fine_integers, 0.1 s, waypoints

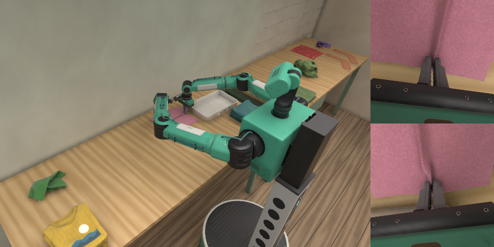R 744 -113 816, 0 0 -100, 100 1 0, 5. L 744 108 815, 0 0 -100, -100 0 0, 5. Base. Camera -314 1024 1946, 53 -58 -62, -70 -71 6
74389,-11317,81567,-22127,-22259,-5,541,74358,10832,81543,-22256,22162,-67,528,0,0,0

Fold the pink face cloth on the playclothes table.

74249,-11460,81567,-22247,-22202,19,134,74215,10972,81543,-22229,22253,29,118,9,39,3
